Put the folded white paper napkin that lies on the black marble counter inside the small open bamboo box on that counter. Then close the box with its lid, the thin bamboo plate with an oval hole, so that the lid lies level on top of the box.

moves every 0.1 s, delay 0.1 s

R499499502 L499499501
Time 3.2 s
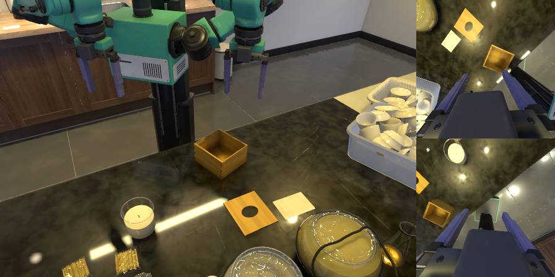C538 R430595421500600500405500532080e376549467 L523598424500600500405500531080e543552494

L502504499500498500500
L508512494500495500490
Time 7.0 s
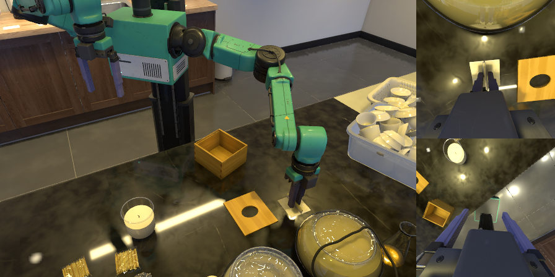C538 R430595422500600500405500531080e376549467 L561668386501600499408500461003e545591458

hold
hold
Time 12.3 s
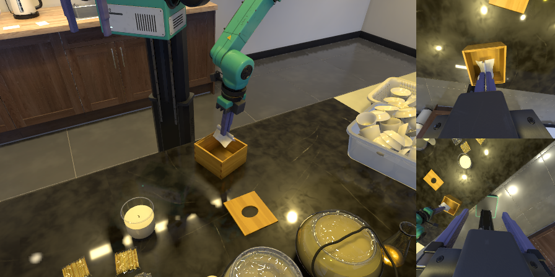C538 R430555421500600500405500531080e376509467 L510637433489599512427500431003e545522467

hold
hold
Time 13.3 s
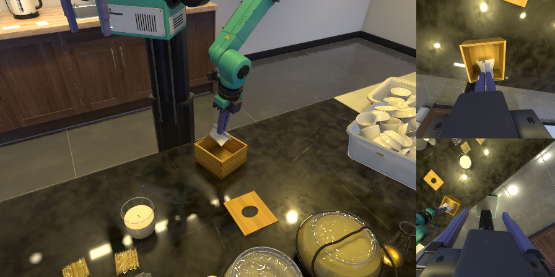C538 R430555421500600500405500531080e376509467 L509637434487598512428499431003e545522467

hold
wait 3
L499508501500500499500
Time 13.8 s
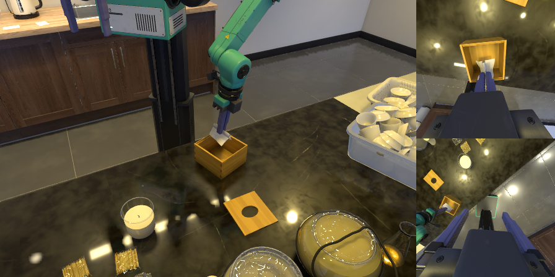C538 R430555421500600500405500531080e376509467 L509637434487598512428500431003e545522467

L499519501
L500530501
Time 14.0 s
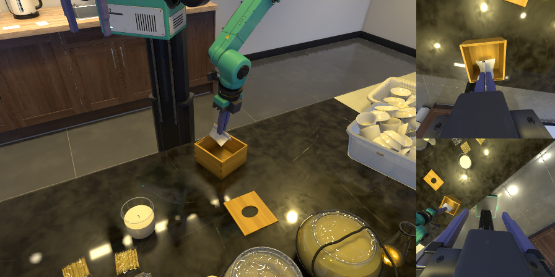C538 R430555422500600500405500531080e376509467 L509640434488598513428500431003e546525465

L500536500
L500537501
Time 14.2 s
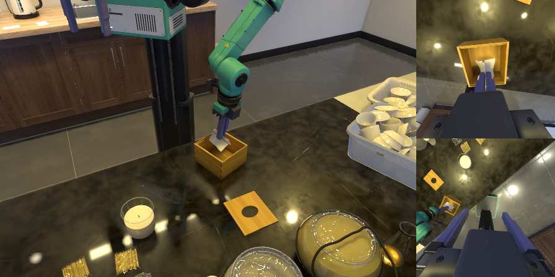C538 R430555422500600500405500531080e376509467 L509647434488598513428500431003e547533463

L500534501
L500529501499500499500
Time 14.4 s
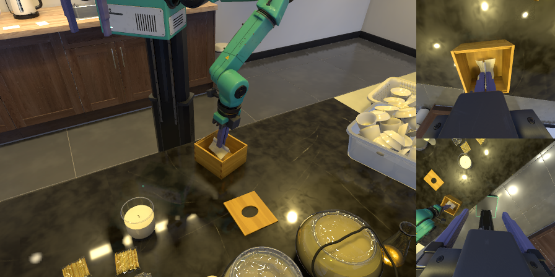C538 R431555421500600500405500531080e376509467 L509655434488598513428501431003e548540462

L500523502499500499537
L500512502
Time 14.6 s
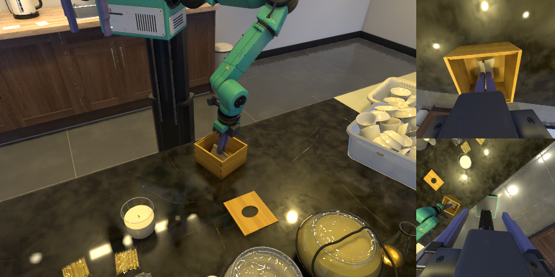C538 R431555421500600500405500531080e376509467 L509661434489598513428501431003e548546462

hold
L499499501
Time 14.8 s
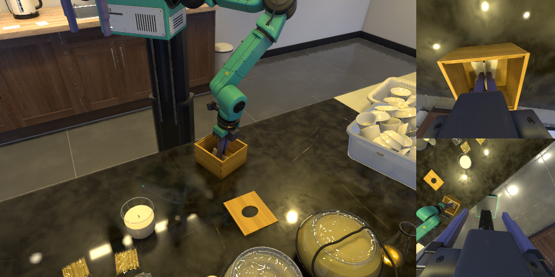C538 R430555421500600500405500531080e376509467 L509663434489599513428501431036e548547462

hold
hold
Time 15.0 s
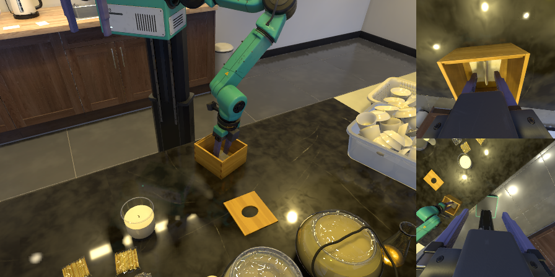C538 R430555421500600500405500531080e376509467 L509663434489599512428501431040e548547462

L500487501
L500474501
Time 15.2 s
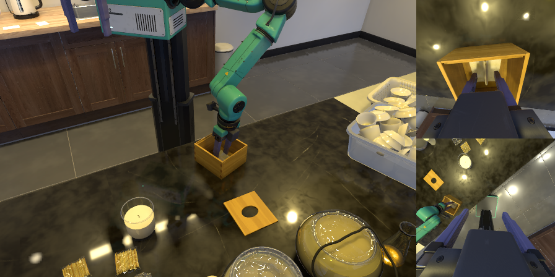C538 R430555421500600500405500531080e376509467 L509663434489599513428501431040e548545462

L499461500499502499500
L498453499498504499500
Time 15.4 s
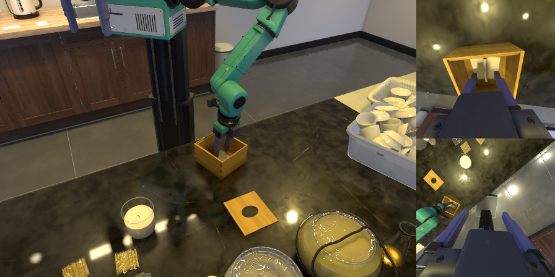C538 R431555421500600500405500531080e376509467 L509656434489599512428500431040e548537463

L503453489498505499500
L508461475498506499488
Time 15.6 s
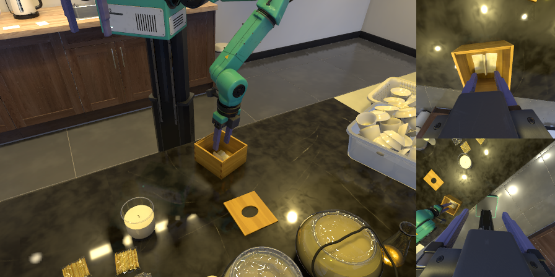C538 R430555421500600500405500531080e376509467 L509646433490599510425500433040e546528464

L514479462498507498500
L518497453497507498477
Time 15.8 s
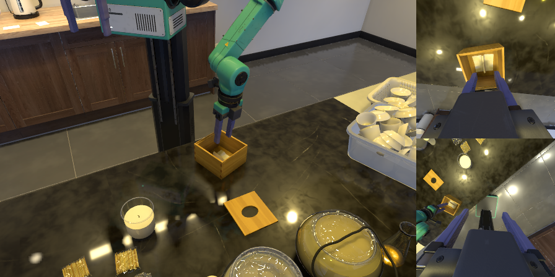C538 R430555422500600500405500531080e376509467 L511639427492599509422499437039e546527464

L519507449497507499500
L518509448497507498491
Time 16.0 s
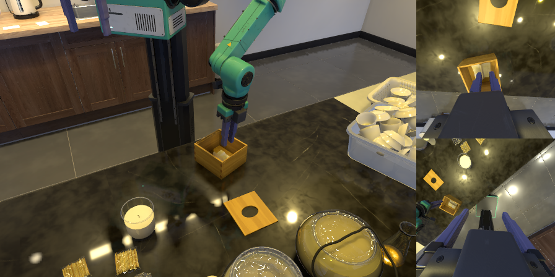C538 R430555422500600500405500531080e376509467 L515640416493599507419499441017e547535462

L517510449497506497500
L517513450496506497494
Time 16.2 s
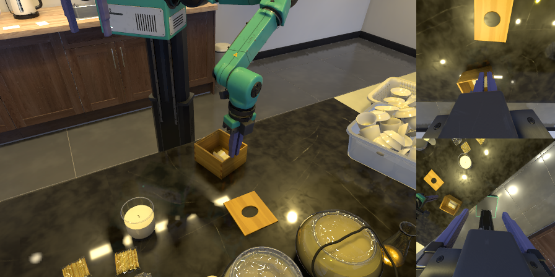C538 R431555421500600500405500531080e376509467 L519642405494600506416499445006e547547460

L518519454496506497500
L517527459496506497500
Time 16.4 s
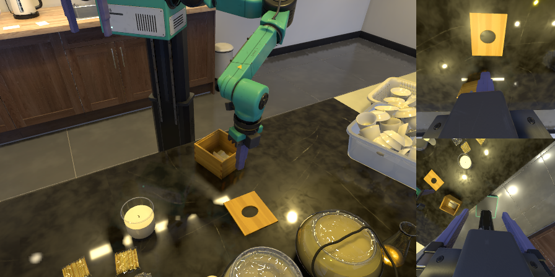C538 R431555421500600500405500531080e376509467 L523645394496600504414499449000e543559457

L513533469497506497500
L508534478497506497500
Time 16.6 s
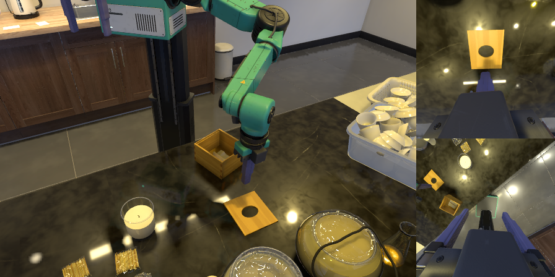C538 R430555422500600500405500531080e376509467 L526651386497600503412499453000e537569453

L505529485497504497500
L503521491
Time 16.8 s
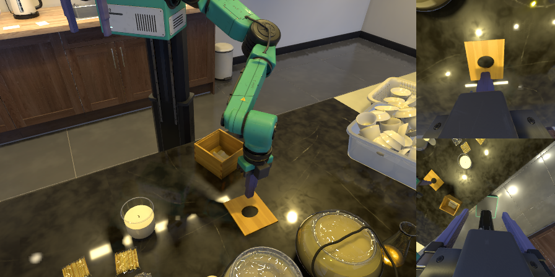C538 R430555421500600500405500531080e376509467 L528659381498600502410499456000e532573450

L502511496498501498500
hold
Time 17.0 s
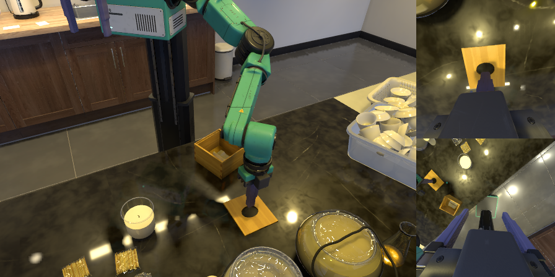C538 R430555421500600500405500531080e376509467 L528663380499600502410500457000e530575449

hold
hold
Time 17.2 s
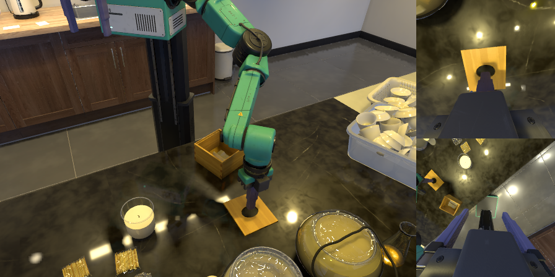C538 R430555422500600500405500531080e376509467 L528663379500600501410500457000e530575449

L499507501
L499515501499500499500
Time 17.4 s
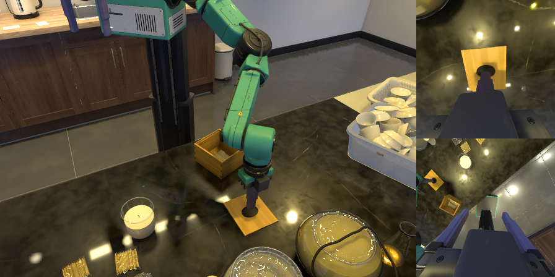C538 R430555422500600500405500531080e376509467 L528663379500600500410500457000e529576449

L498514501
L499508501
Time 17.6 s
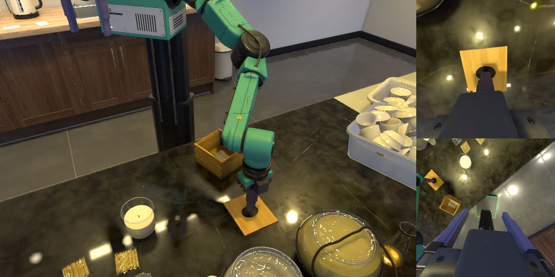C538 R431555421500600500405500531080e376509467 L528667379501600500410501457000e527578448

L499504502
L499502502500500500528
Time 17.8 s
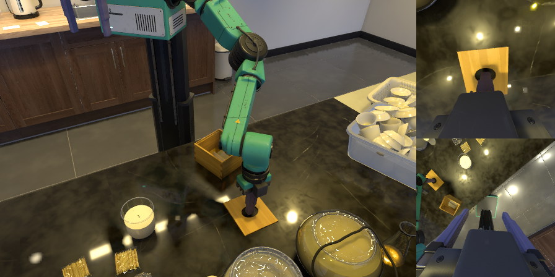C538 R430555421500600500405500531080e376509467 L528669379501600500410501457000e526578448

hold
L499502502
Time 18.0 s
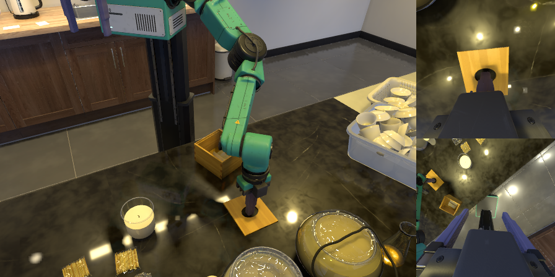C538 R430555422500600500405500531080e376509467 L528669379501600500410501457000e526578448

hold
hold
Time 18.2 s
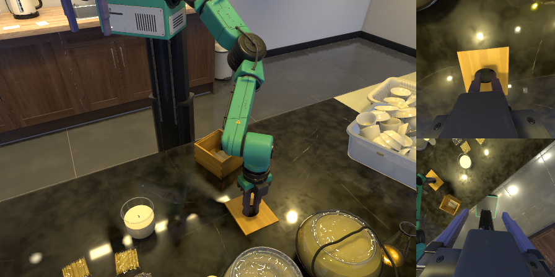C538 R431555422500600500405500531080e376509467 L529669380501600500410501457022e526578448

hold
hold
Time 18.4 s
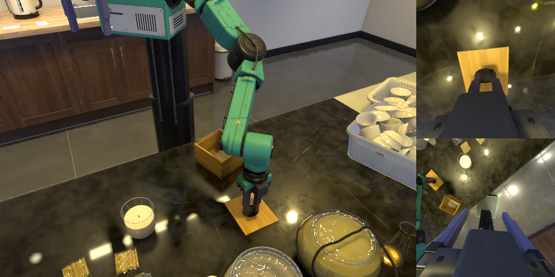C538 R431555422500600500405500531080e376509467 L529669380501600500410501457022e526578448

hold
hold
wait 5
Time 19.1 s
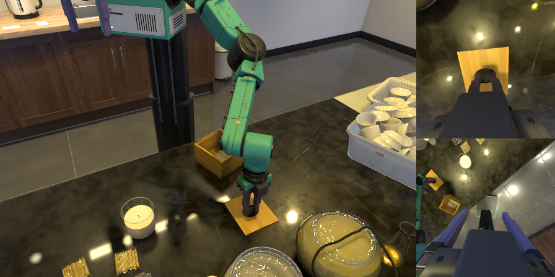C538 R430555422500600500405500531080e376509467 L529669380501600500410501457022e526578448

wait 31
L496493505500499501500
L494483511500498501500
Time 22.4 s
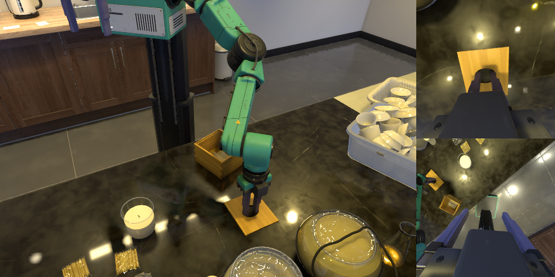C538 R430555422500600500405500531080e376509467 L528668380500600500410500457022e527578449

L494469517500496500500
L492459523501495500500
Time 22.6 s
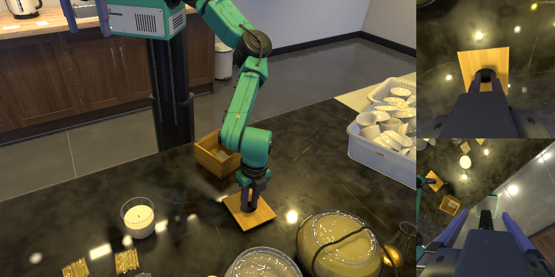C538 R430555421500600500405500532080e376509467 L527663383500600500411500455022e533574453

L490455530502493500500
L488457535502493500500
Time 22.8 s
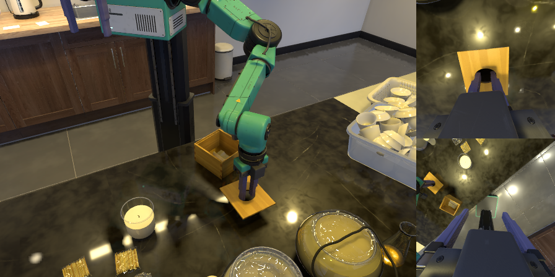C538 R431555422500600500405500531080e376509467 L525653388501600500413501450022e540567457

L485464539502493500500
L483472543503492500500
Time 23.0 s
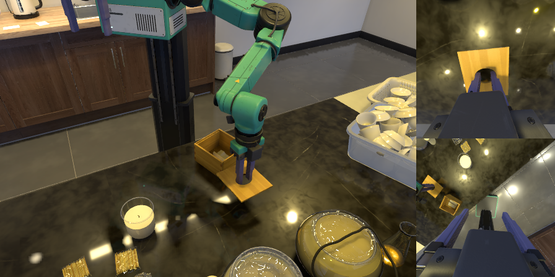C538 R431555422500600500405500531080e376509467 L522646396501600501416502446022e546555460

L481482548503492500500
L480490553503492501500e501450505
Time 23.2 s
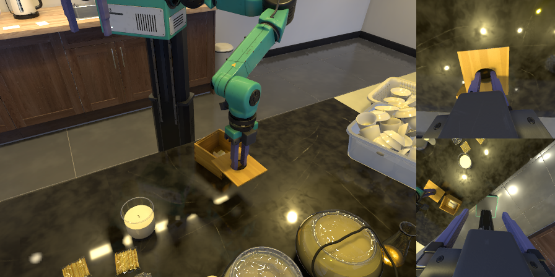C538 R430555421500600500405500531080e376509467 L519642405502600502419503441022e547542460

L480496555503492501500e499463507
L481499552503493501500e497473504
